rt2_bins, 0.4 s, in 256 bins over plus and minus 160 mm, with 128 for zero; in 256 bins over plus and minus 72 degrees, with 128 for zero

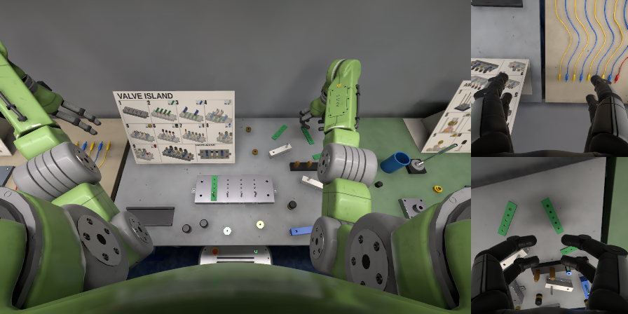R 582 -317 107, 0 0 -100, -16 -99 0, 34, tips 18 -25 130, 18 25 130, -18 25 131, -18 -24 131. L 464 515 259, 0 0 -100, 0 100 0, 126, tips 18 74 147, 18 -74 147, -18 -74 147, -18 74 147. Base. Head 0 62. Camera 97 1 752, 47 0 -88, 0 -100 0

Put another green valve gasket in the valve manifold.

0 135 116 91 128 129 167 187 128 128 128 128 128 128 128 128 128 128 128 128 128 128 128 128 128 128 0 128 128 128 128 128 128 128 128 128 128 128 128 128 128 128 128 128
